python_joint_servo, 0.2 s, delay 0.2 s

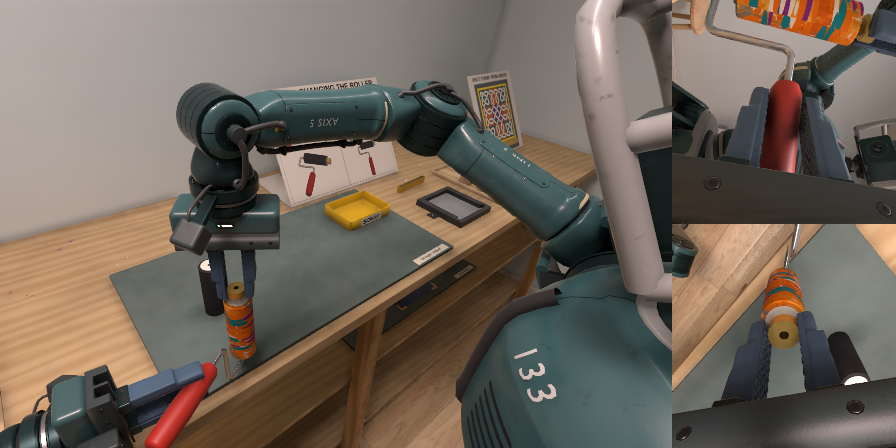R joints 113 3 -92 75 -67 95 -58, 440 56 975, -1 0 -100, 76 65 0, 21. L joints 48 47 -48 83 153 -90 5, 418 147 904, -41 -91 2, 3 1 100, 24. Torso joints 255. Base. Camera 160 284 1301, 44 -72 -54, -82 -56 7
right.servo_j([1.968, 0.051, -1.604, 1.318, -1.177, 1.658, -1.005])
right.gripper.move(0.021)
left.servo_j([0.831, 0.815, -0.839, 1.443, 2.665, -1.569, 0.090])
left.gripper.move(0.024)
torso.move(0.255)
base.move(0.000, 0.000, 0.000)

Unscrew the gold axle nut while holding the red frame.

right.servo_j([1.895, 0.048, -1.503, 1.316, -1.271, 1.732, -1.950])
right.gripper.move(0.011)
left.servo_j([0.829, 0.814, -0.838, 1.442, 2.669, -1.569, 0.088])
left.gripper.move(0.009)
